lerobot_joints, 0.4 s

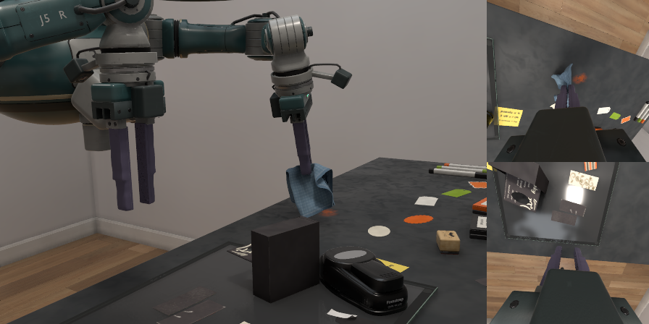R joints 82 38 -73 102 86 -103 62, 345 -149 135, -1 0 -100, 0 -100 0, 24. L joints 87 41 -88 96 79 -101 -106, 368 226 104, 1 25 -97, -34 91 23, 3. Torso joints 466. Camera 826 -584 300, -58 79 -20, 81 59 -3
{"right_j1.pos": 82.0, "right_j2.pos": 38.2, "right_j3.pos": -73.3, "right_j4.pos": 101.9, "right_j5.pos": 86.3, "right_j6.pos": -103.1, "right_j7.pos": 62.3, "right_grip.pos": 30, "left_j1.pos": 86.7, "left_j2.pos": 40.9, "left_j3.pos": -88.0, "left_j4.pos": 95.8, "left_j5.pos": 78.8, "left_j6.pos": -101.4, "left_j7.pos": -106.4, "left_grip.pos": 3, "t1.pos": 466.3}

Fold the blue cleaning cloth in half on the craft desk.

{"right_j1.pos": 81.8, "right_j2.pos": 38.2, "right_j3.pos": -73.3, "right_j4.pos": 101.9, "right_j5.pos": 86.2, "right_j6.pos": -102.9, "right_j7.pos": 62.2, "right_grip.pos": 30, "left_j1.pos": 85.6, "left_j2.pos": 41.0, "left_j3.pos": -86.6, "left_j4.pos": 96.1, "left_j5.pos": 78.2, "left_j6.pos": -102.4, "left_j7.pos": -70.2, "left_grip.pos": 0, "t1.pos": 467.6}
